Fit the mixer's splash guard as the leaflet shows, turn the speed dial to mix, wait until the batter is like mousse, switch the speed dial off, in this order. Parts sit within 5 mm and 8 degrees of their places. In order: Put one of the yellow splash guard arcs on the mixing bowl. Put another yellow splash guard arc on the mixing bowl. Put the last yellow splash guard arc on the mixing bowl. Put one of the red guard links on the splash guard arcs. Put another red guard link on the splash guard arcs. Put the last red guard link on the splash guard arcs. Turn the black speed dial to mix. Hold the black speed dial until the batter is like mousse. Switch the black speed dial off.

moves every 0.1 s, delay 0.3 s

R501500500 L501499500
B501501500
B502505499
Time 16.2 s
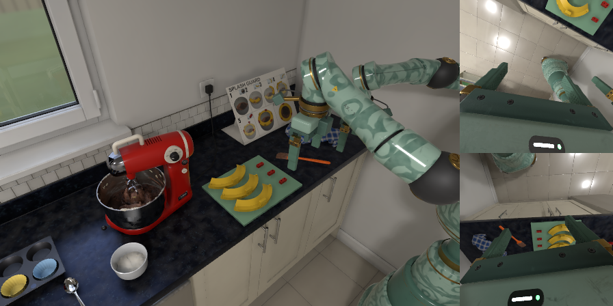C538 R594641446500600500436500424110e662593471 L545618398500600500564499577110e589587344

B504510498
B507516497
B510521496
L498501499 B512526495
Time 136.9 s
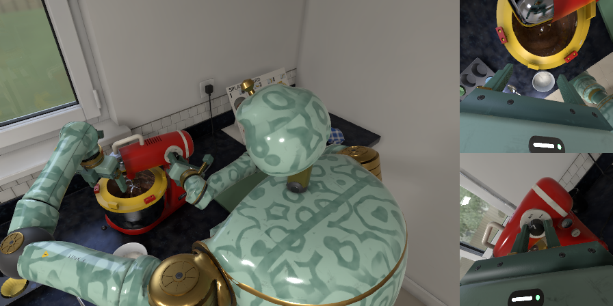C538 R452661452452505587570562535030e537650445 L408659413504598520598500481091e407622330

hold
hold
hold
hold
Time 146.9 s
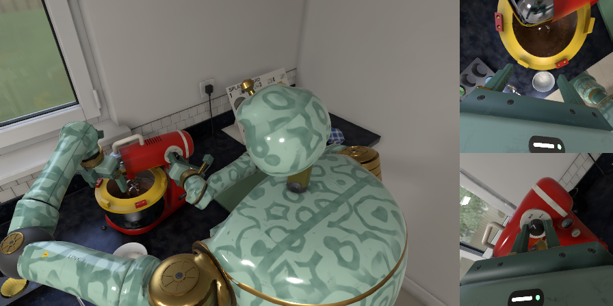C538 R452661452452505587570562535030e537650445 L408659413504598520598499481091e407622330

hold
hold
hold
hold
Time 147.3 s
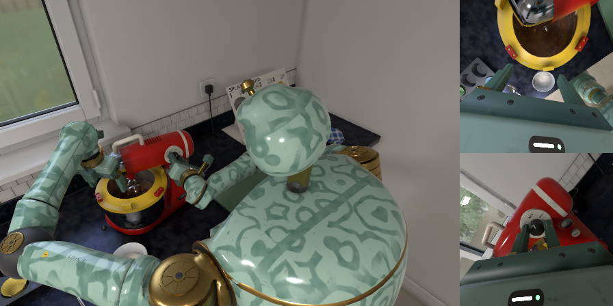C538 R452661452452505587570562535030e537650445 L408659413504598520598500481091e407622330

hold
hold
hold
hold
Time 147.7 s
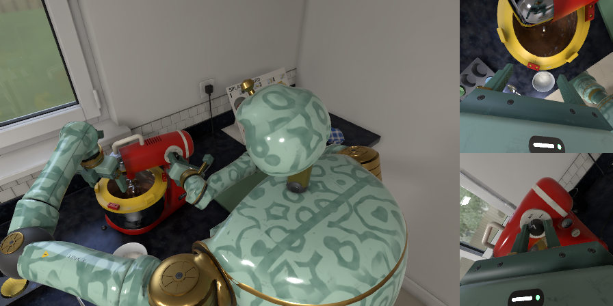C538 R452661452452505587570562535030e537650445 L408659413504598520598500481091e407622330

hold
hold
hold
hold
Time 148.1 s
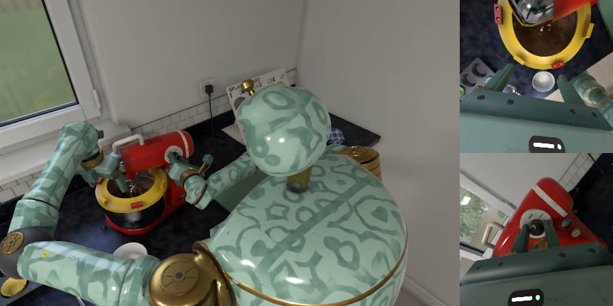C538 R452661452452505587570562535030e537650445 L408659413504598520598499481091e407622330

hold
hold
hold
hold
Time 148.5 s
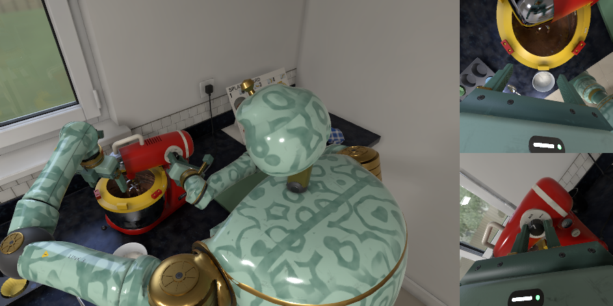C538 R452661452452505587570562535030e537650445 L408659413504598520598499481091e407622330

hold
hold
hold
hold
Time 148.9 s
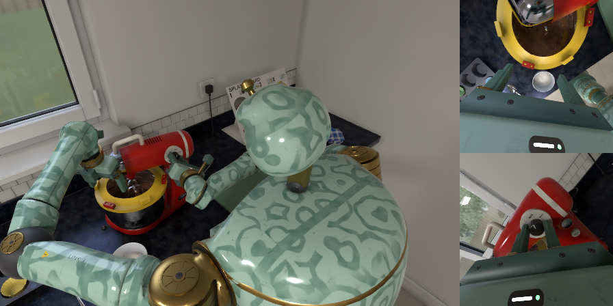C538 R452661452452505587570562535030e537650445 L408659413504598520598500481091e407622330

hold
hold
hold
hold
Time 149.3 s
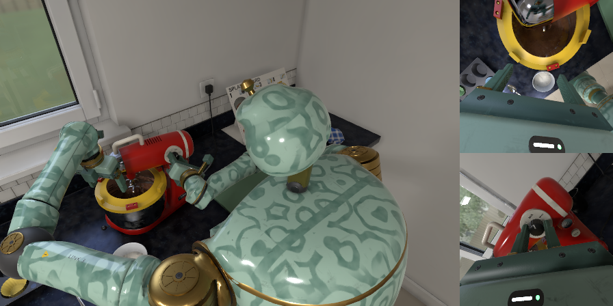C538 R452661452452505587570562535030e537650445 L408659413504598520598500481091e407622330

hold
hold
hold
hold
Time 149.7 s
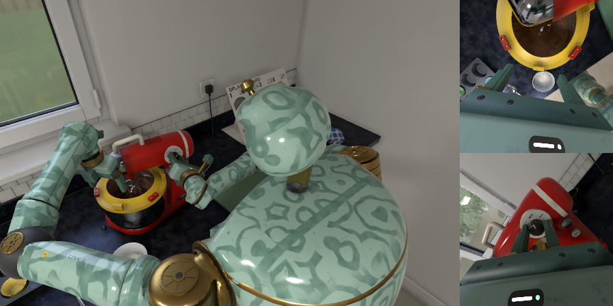C538 R452661452452505587570562535030e537650445 L408659413504598520598500481091e407622330

hold
hold
hold
hold
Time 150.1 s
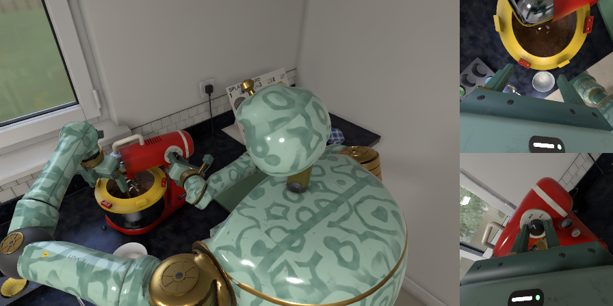C538 R452661452452505587570562535030e537650445 L408659413504598520598500481091e407622330

hold
hold
hold
hold
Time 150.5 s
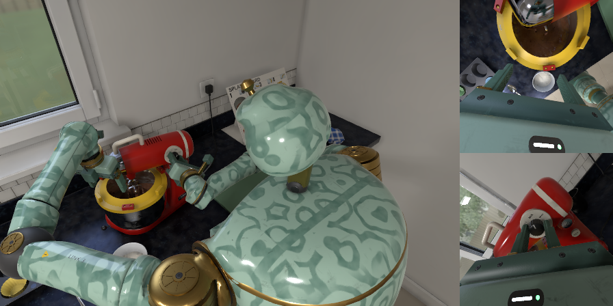C538 R452661452452505587570562535030e537650445 L408659413504598520598500481091e407622330

hold
hold
hold
hold
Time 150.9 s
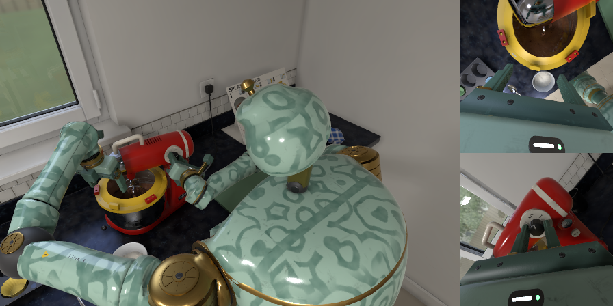C538 R452661452452505587570562535030e537650445 L408659413504598520598500481091e407622330

hold
hold
hold
hold
